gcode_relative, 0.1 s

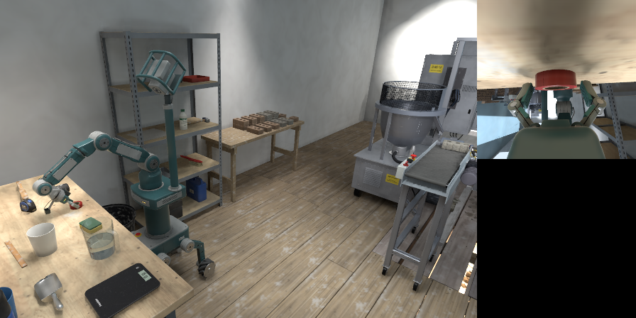R 507 29 914, -64 -1 -77, 0 -100 2, 70. Base. Camera 975 1613 1763, -70 -61 -38, -66 75 1

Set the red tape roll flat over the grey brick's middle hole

G91 G1 X-0.1 Y-0.2 Z-0.6 A0.3 B-4.1 C0.0 S70.0
